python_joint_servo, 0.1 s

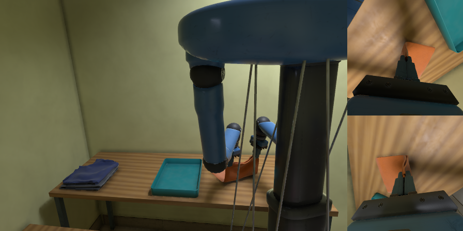R joints 1 -1 104 4 -92 -104, 471 -210 142, 19 6 -98, -95 -22 -20, 7. L joints -39 5 97 -8 -94 -39, 424 -18 143, 20 3 -98, 95 24 20, 5. Torso joints 806. Base. Camera -632 461 746, 95 -16 -25, -18 -98 -7
right.servo_j([0.023, -0.017, 1.811, 0.064, -1.606, -1.816])
right.gripper.move(0.007)
left.servo_j([-0.675, 0.080, 1.701, -0.146, -1.644, -0.676])
left.gripper.move(0.005)
torso.move(0.806)
base.move(0.000, 0.000, 0.000)

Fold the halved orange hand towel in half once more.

right.servo_j([0.023, -0.008, 1.807, 0.063, -1.612, -1.815])
right.gripper.move(0.001)
left.servo_j([-0.667, 0.088, 1.697, -0.143, -1.648, -0.684])
left.gripper.move(0.000)
